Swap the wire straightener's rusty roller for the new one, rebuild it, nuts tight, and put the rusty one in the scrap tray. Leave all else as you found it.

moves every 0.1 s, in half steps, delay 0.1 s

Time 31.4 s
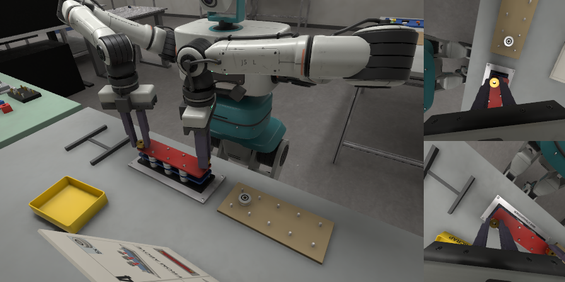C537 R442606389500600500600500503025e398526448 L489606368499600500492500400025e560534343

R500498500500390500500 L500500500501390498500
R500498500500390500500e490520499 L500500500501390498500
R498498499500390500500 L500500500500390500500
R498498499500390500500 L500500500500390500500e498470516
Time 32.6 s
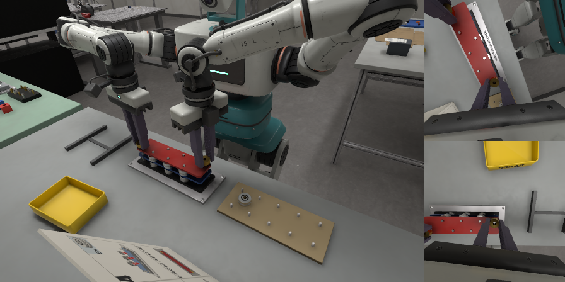C537 R443606389500600500418500558025e392541445 L489606368500600499567501575025e559516354

R499498497500436500500 L498500499500436500500
R499498497498476499500 L498500499500478500500
hold
hold
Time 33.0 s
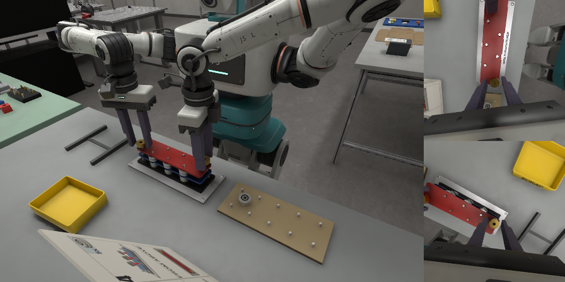C537 R442605389501600500402501522042e392543445 L488606368500600499533500594042e558511358

R502502501
R502502501502508501500 L502500501500508500500
R500500500502546501500e504484501 L500500500500546500500
R500500500500588500500 L500500500500588500500
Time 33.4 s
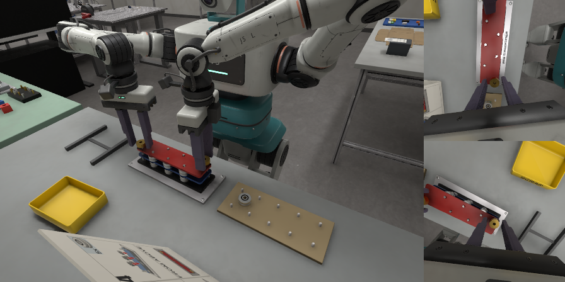C537 R442606389500600500404500528042e392543445 L489606368501600500539500592042e558512358

R500500500500608500500 L500500500500606500500
R500500500500610500500 L500500500500610500500e508530477
R500500500500610500500e507478505 L500500500500610500500
R500500500500610500500 L500500500500610500500
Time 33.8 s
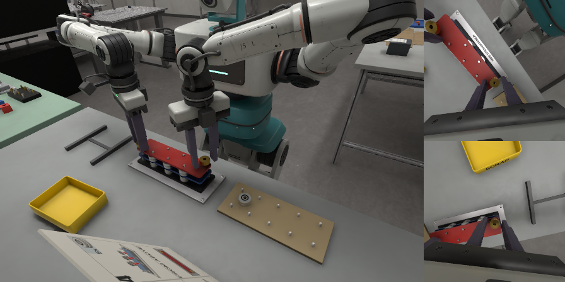C537 R442606389500600500463500593042e393538446 L488606368500600499596500527042e559520351

R500500500500610500500 L500500500500610500500e505530480
R500500500500610500500 L501500498500610500500
R500500500500610500500e507476505 L500500500500610500500e502526484
R500500500500610500500 L500500500500608500500
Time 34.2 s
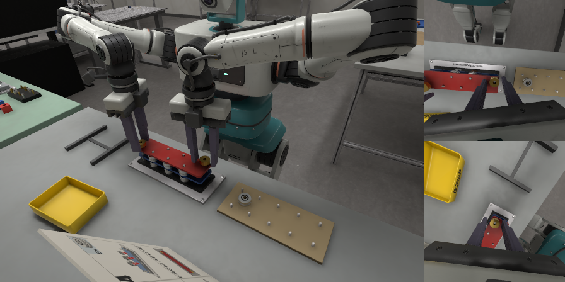C537 R442606389500600500534500594042e394535446 L489606368500600499590500456042e560525348

R500500500500610500500 L500500500500608500500e500524487
R500500500500610500500 L500500500500610500500
R500498500498610499500e513472507 L500500500500610500500e500522489
R500500500500610500500 L500502500500610500500
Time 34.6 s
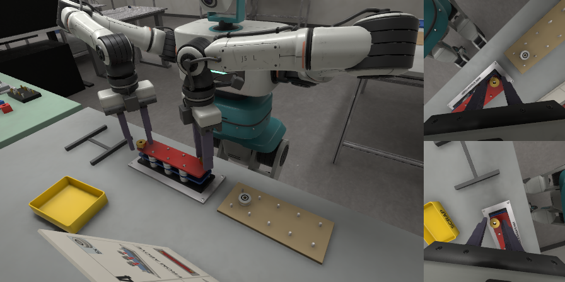C537 R442606389500600500596500529042e397528448 L489605368499600500518500402042e560532344

R502500501500610500500 L500500500500610500500
R500500500500610500500 L500500500500610500500e496520492
R499500502500608500500 L500500500500610500500
R500500500500608500500e520468505 L500500500500610500500
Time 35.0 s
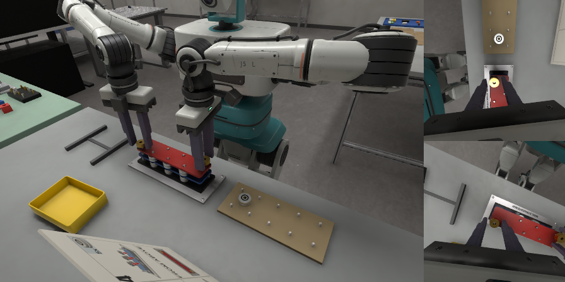C537 R442606389500600500586500449042e399523449 L488605368500600501440500420042e559537342

R500500500500610500500 L500500500500610500500
R500498500500610500500 L500500500499610502500e499514496
R500500500500610500500 L500500500499610502500
R500500500500610500500 L500500500500610500500
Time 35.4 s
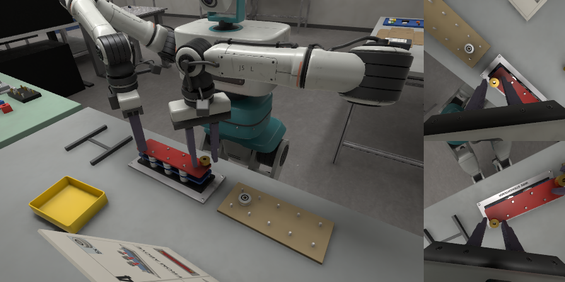C537 R442606389500600500520500402042e404516450 L488605368500600500400500491042e559541341

R500500500500610500500 L500502500500610500500e496520494
R500500500502610501500e535464502 L500500500500610500500
R500498500502610501500 L502500501500610500500
R500498500500602500500 L500500500502602501500
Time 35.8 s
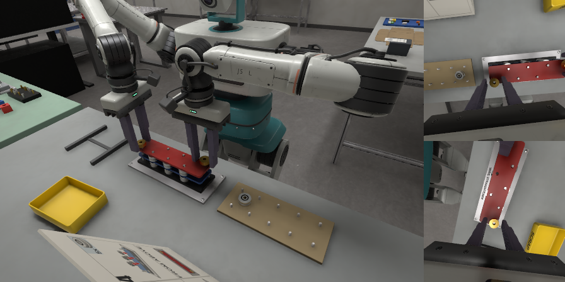C537 R442606389500600500441500419042e411509451 L489605368501600500426500567042e557545340

R500500500500564500500 L500500500500564500500
R500500500500522500500 L500500500e500498500
Le502494501
R500500500500498500460 L500500500500500500460
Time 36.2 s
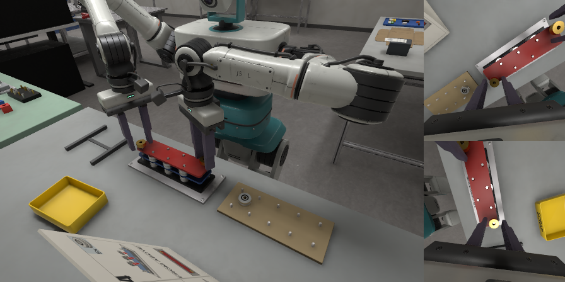C537 R442605389500600500420500439042e414507451 L489605368501600500448501585042e557546340

R500502500500498500460 L500500500502500501460
R500500500500500500460 L500500500502500501460
hold
L500500500498500499473
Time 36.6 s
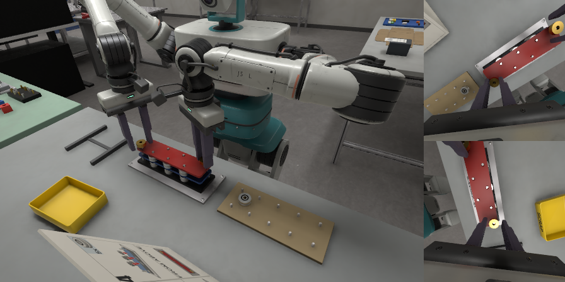C537 R443606389500600500421501439027e414507451 L489606368501600501448500586026e558547339

R498500499500500500473
hold
hold
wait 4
R498500499500454500500 L500500500500454500500
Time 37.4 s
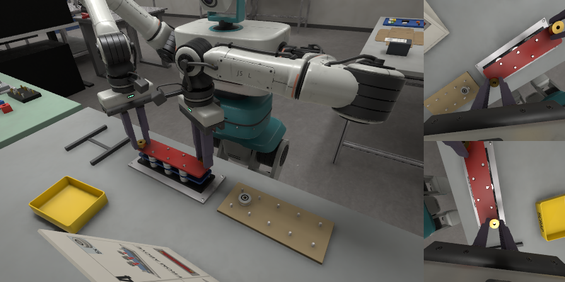C537 R443606389501600500421501439026e414507451 L489606368501600500448500586026e557546340

R500500500500406500500 L500500500500406500500e505484504
R498500499500390500500 L500500500500390500500
R498500499500390500500 L500500500500390500500e504480506
R499500497500390500500 L500500500501390498500
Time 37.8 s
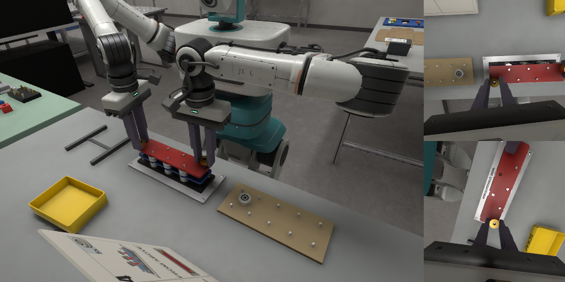C537 R442606389500600501484501401025e407514450 L489605368500600500404500527026e558543340

R501500498498390499500 L500500500501390498500
R501500498498390499500 L500500500501390498500e502478507
R501500498500390500500 L500500500501390498500
R501500498500390500500e484524497 L500500500501390498500
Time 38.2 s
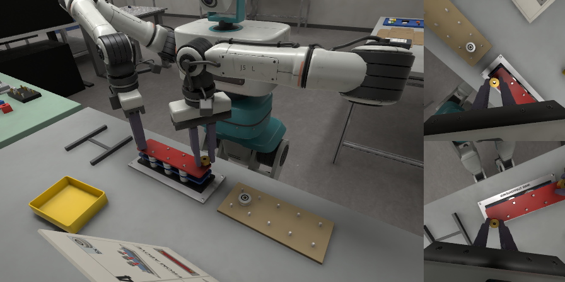C537 R442605389500600500554500416025e402519449 L489605368500600501410500456026e559540341

R501500498500390500500 L500500500501390498500
R501500498500390500500 L500500500501390498500e501474509
R501500498501390498500 L498500499501390498500
R500500500500390500500 L498500499500390500500
